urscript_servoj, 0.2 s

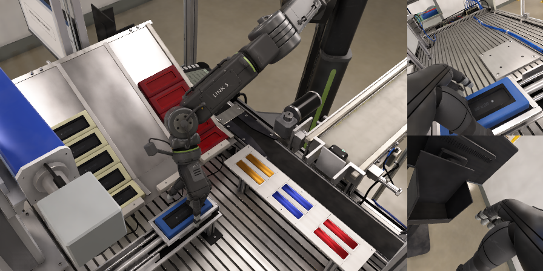R joints 109 15 -105 92 -110 72 -97, 568 22 254, 0 0 -100, 100 0 0, 81, tips 13 -10 103, 18 89 104, 3 90 105, -11 90 102, -24 88 86. L joints -55 114 6 46 93 -59 123, 375 809 179, 25 26 -93, 71 -70 0, 55, tips 13 7 104, 12 -86 105, 6 -36 62, -8 -34 54, -18 -33 49. Torso joints 706. Camera 329 1257 965, 1 -65 -76, -100 -6 4
servoj([1.8956, 0.2589, -1.8324, 1.6143, -1.9143, 1.2541, -1.6889]) # right
rq_move(0) # right
set_thumb([0.013, -0.010, 0.103]) # right
set_index([0.018, 0.089, 0.104]) # right
set_middle([0.003, 0.090, 0.105]) # right
set_ring([-0.011, 0.090, 0.102]) # right
set_little([-0.024, 0.088, 0.086]) # right
servoj([-0.9665, 1.9927, 0.1009, 0.8009, 1.6223, -1.0331, 2.1537]) # left
rq_move(80) # left
set_thumb([0.013, 0.007, 0.104]) # left
set_index([0.012, -0.086, 0.105]) # left
set_middle([0.006, -0.036, 0.062]) # left
set_ring([-0.008, -0.034, 0.054]) # left
set_little([-0.018, -0.033, 0.049]) # left
set_torso([0.706])

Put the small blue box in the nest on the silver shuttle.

servoj([-0.8975, 1.9877, 0.0729, 0.8303, 1.5953, -1.0568, 2.1556]) # left
rq_move(65) # left
set_thumb([0.013, 0.010, 0.103]) # left
set_index([0.013, -0.089, 0.104]) # left
set_little([-0.018, -0.033, 0.050]) # left
